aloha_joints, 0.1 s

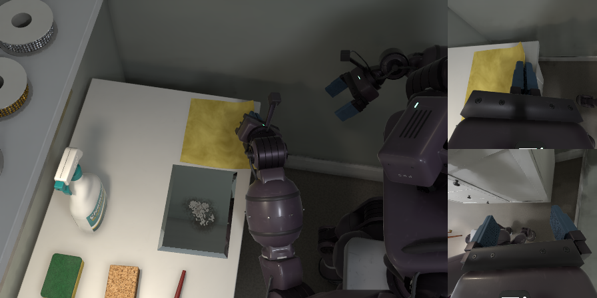R joints -36 25 33 144 -96 46 -26, 319 -388 793, 67 38 -64, 23 -92 -31, 94. L joints 63 1 -45 104 24 -65 150, 539 -264 838, 26 -80 -54, -90 0 -44, 3. Torso joints 107. Camera 544 427 1924, 4 -48 -88, -99 -15 3
[1.091, 0.017, -0.793, 1.823, 0.415, -1.143, 2.613, 0.03, -0.621, 0.445, 0.574, 2.509, -1.669, 0.803, -0.461, 1.00, 0.107]

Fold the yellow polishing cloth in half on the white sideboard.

[1.091, 0.017, -0.793, 1.823, 0.415, -1.142, 2.613, 0.00, -0.621, 0.445, 0.573, 2.509, -1.670, 0.803, -0.460, 1.00, 0.107]
